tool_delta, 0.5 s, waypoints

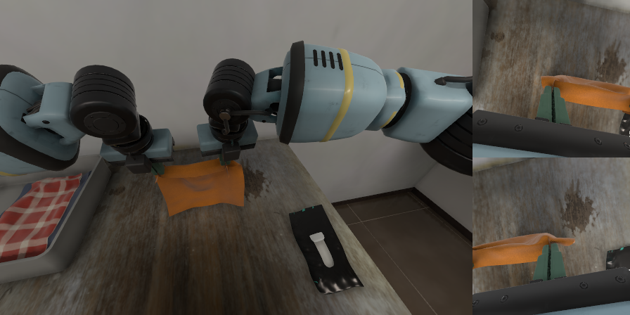R -28 293 339, -10 93 36, 97 0 26, 2. L -183 293 305, -6 93 37, 99 0 14, 2. Base. Head 0 40. Camera 1268, 0 64 76, 100 0 0

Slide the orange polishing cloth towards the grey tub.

R566511651500497500498 L566497651500497500498 B500500500 E501500
